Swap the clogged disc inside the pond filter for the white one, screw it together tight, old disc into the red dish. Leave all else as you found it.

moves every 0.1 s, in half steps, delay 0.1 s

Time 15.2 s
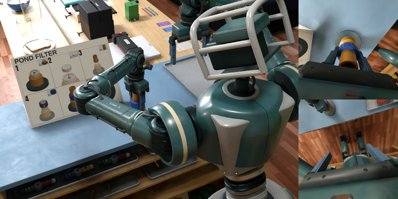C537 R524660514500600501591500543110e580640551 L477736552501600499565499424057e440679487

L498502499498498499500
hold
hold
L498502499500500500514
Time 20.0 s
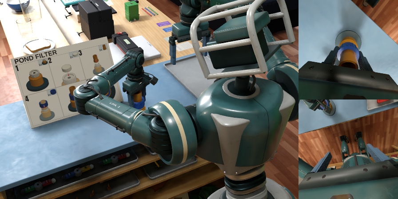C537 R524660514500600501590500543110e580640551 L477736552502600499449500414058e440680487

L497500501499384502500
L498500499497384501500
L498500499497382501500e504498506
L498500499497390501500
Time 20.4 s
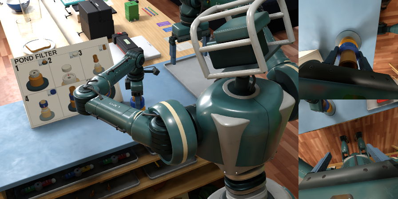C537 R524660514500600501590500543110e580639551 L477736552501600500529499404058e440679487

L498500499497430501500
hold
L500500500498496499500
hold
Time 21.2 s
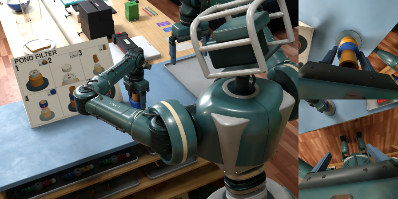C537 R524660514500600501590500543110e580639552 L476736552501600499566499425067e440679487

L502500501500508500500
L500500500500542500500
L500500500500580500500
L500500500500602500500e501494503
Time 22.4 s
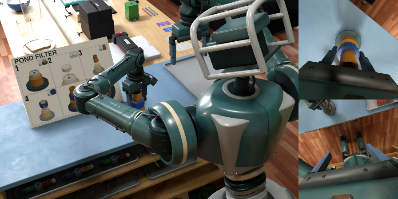C537 R524660514500600501590500543110e580640551 L477736552501600499416500446067e440679487

L500500500500606500500e500498500
L498500499500606500500
L500500500500606500500
L500500500498606499500e500494500
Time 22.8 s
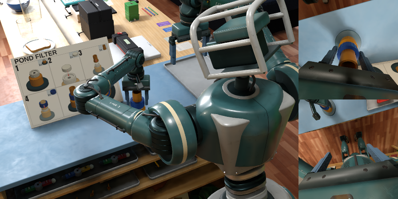C537 R524660514500600501590500543110e580640551 L476736552501600499402501519067e440679487

L500500500498606499500
L500500500500604500500
L500500500501604498500
L500500500501606498500
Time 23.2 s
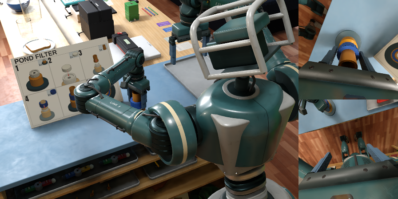C537 R524660514500600501590500543110e580640551 L477736552501600499442502581067e440679487

L500500500500600500500e500496500
L500500500500564500500
hold
hold
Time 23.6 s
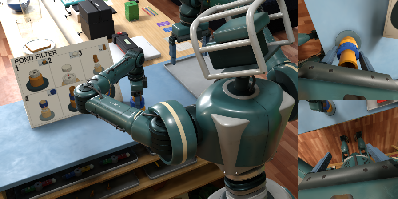C537 R524660514500600501590500543110e580640551 L477736552501600498495502600067e440678487

L500500500500500500478
hold
hold
hold
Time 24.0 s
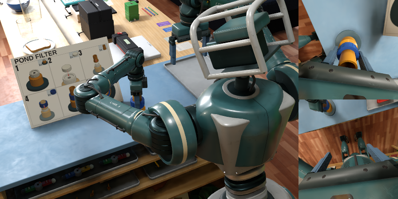C537 R524660514500600501590500543110e580640551 L477736552501600498495502600058e440678487

L500500500500492500500
L500500500502458501500
L500500500501418503500
L500500500499398502500e500496500
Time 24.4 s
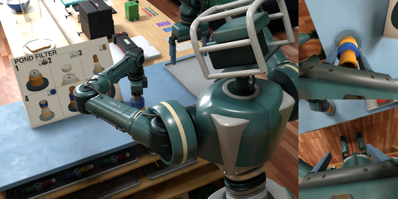C537 R524660514500600501590500543110e580640551 L477736552501600498476502597057e440679487

L499500502501396503500
L499500502501394503500
L499500502499394502500
L499500502499394502500e500494500
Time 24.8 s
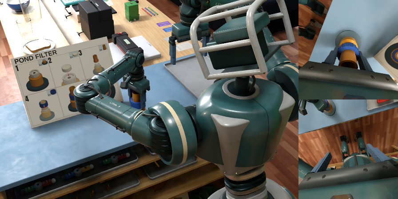C537 R524660514500600501590500543110e580640551 L477736552501600498416502554057e440679487

L499500502501394503500
L499500502501394503500
L499500502499394502500
L499500502499394502500
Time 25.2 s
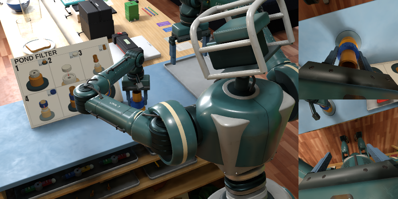C537 R524660514500600501590500543110e580640551 L477736552502600499402501481057e440679487

L499500502498394504500e503498503
L499500502498394504500
L497500501498394504500
L497500501499394502500e501494503
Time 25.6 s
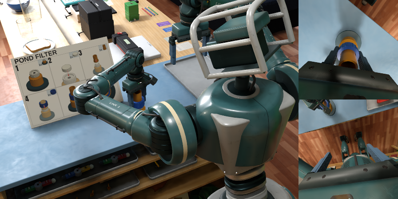C537 R524660514500600501590500543110e580639551 L477736552501600499442500418057e440679487

L498500499497394501500
L498500499497394501500
L498500499497394501500
L498500499497394501500e504496506
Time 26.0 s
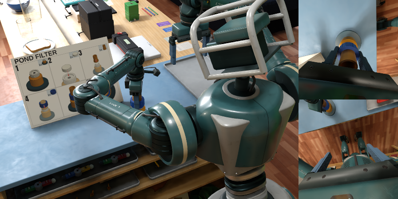C537 R524660514500600501591500543110e580640551 L477736552501600500515500401057e440679486

L498500499496402500500
L500500500497438501500
L500500500500476500500
hold
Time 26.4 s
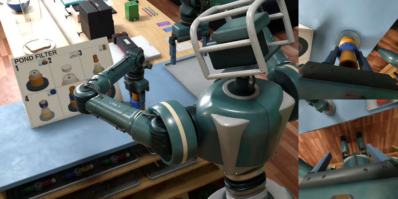C537 R524660514500600501590500543110e580640551 L477735552500600499565499424057e440679487

hold
L500500500500500500514
L500500500500500500509
hold
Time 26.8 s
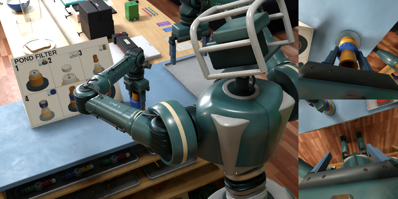C537 R524660514500600501590500543110e580640551 L477735552501600499566499424067e440679487

hold
L500498500
L500484500
L500470500
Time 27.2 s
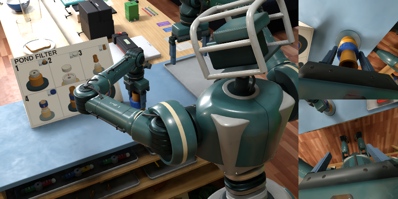C537 R524660514500600501590500543110e580640551 L477735552501600499565498424066e440678487

L500462500
L500464500
L500476500
hold
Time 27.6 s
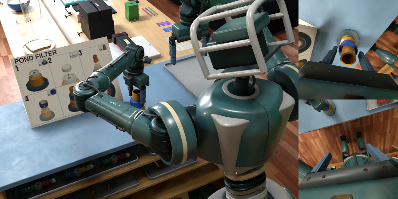C537 R524660514500600501590500543110e580640551 L477728552501600499565499424066e440675487

hold
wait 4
L500500500500500500460
L500500500500500500460
L500500500500500500460
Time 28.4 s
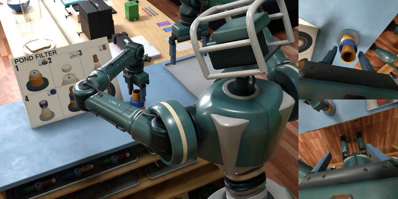C537 R524660514500600501590500543110e580640551 L477727552501600499565499424059e440675487

L500500500500500500460
L500500500500500500460
L500500500500500500463
hold
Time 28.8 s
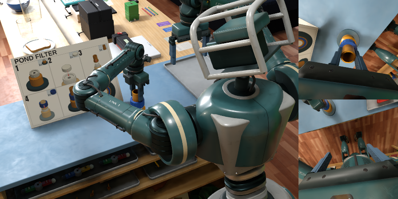C537 R524660514500600501590500543110e580640551 L477727552501600499565499424037e440675487

hold
L500496500
L500488500
L500480500
L500474500
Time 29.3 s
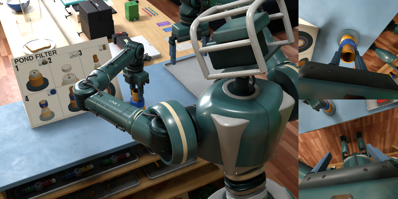C537 R524660514500600501590500543110e580640551 L477725552501600499565498424037e440674487

L500474500
L500476500
L500484500
hold
